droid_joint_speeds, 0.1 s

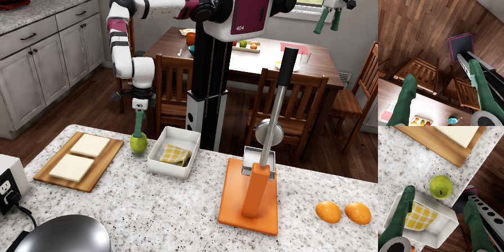R joints -37 93 88 -88 56 109, 222 -539 122, -4 -8 -100, -86 50 0, 95. L joints 5 130 126 -53 72 -150, 271 287 373, 0 0 -100, 0 -100 0, 100. Torso joints 927. Camera 967 -840 694, -67 46 -58, 53 85 6

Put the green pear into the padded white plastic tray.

[0.39, -0.49, -0.15, -0.48, 0.35, -0.04, 0.05, 0.01, 0.02, 0.01, 0.02, -0.01, 0.00, 0.00, -0.002]
